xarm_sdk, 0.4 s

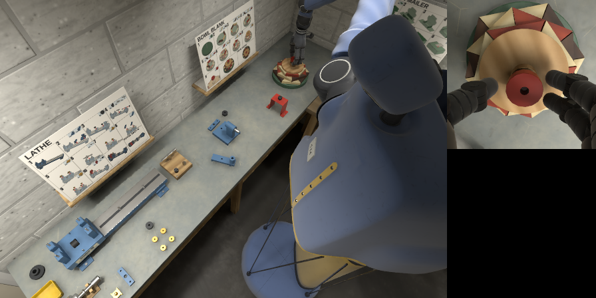R 53 -1009 994, 0 0 -100, -25 97 0, 56, tips 0 -40 177, 15 38 178, -15 39 178. Base. Camera 370 380 2106, 4 -53 -84, -100 -8 0
arm.set_servo_cartesian([53.1, -1009.5, 994.2, 179.8, -0.1, -165.6])
arm.set_gripper_position(312)
arm.move_thumb(0.0, -40.0, 176.5)
arm.move_index(15.2, 38.1, 178.3)
arm.move_middle(-15.2, 38.7, 177.9)
base.move(0.0, 0.0, 0.0)

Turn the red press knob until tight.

arm.set_servo_cartesian([55.2, -1006.9, 994.9, 180.1, 0.2, -115.9])
arm.set_gripper_position(310)
arm.move_index(15.2, 38.2, 178.3)
arm.move_middle(-15.2, 38.1, 178.6)
